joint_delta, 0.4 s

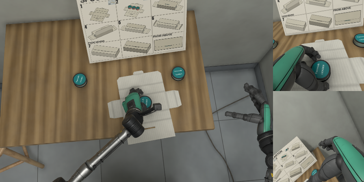R joints -25 16 43 134 -105 42 -138, 418 -368 252, 68 69 -26, 72 -69 5, 96, tips 15 -12 123, 21 106 124, 4 106 125, -13 107 122, -28 104 102. L joints 32 9 -54 93 -7 -68 88, 519 -73 21, 16 -41 -90, -94 -35 -1, 70, tips 15 -4 125, 24 -89 125, 7 -89 125, -10 -40 63, -22 -40 57. Torso joints 239. Base. Camera 125 1 1241, 34 -4 -94, -11 -99 0

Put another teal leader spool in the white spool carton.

R500500500501499500501500 L509512525539510451498505t500503500i500497500m500497500r500500503l500500502 B500500500
